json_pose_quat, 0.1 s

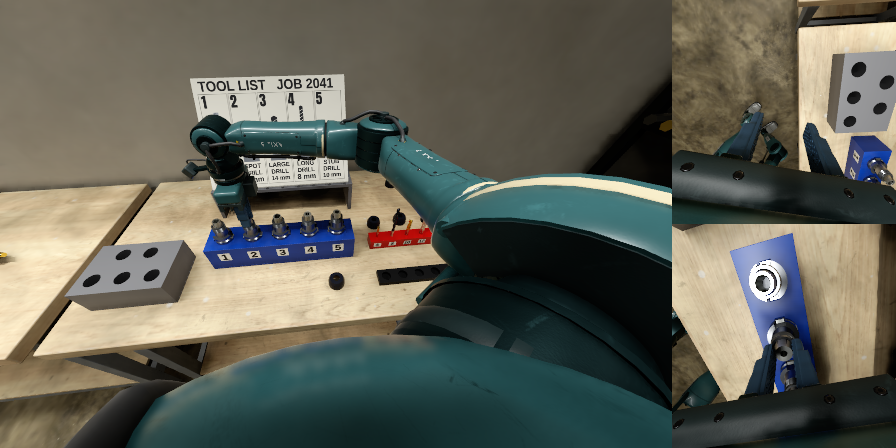R 539 -140 945, 0 0 -100, 83 -56 0, 21. L 493 266 1052, 0 0 -100, 64 -77 0, 50. Base. Head -40 46. Camera 91 -52 1335, 53 -45 -72, -64 -76 0
{"right": {"position": [0.539, -0.140, 0.945], "rotation": [0.000, 0.883, 0.469, 0.000], "gripper": 0.021}, "left": {"position": [0.493, 0.266, 1.052], "rotation": [0.001, -0.940, -0.342, -0.001], "gripper": 0.050}, "base": [0.000, 0.000, 0.000], "head": [-0.700, 0.798]}

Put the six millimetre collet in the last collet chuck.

{"right": {"gripper": 0.037}, "left": {"rotation": [0.000, -0.940, -0.342, -0.001]}, "head": [-0.699, 0.798]}
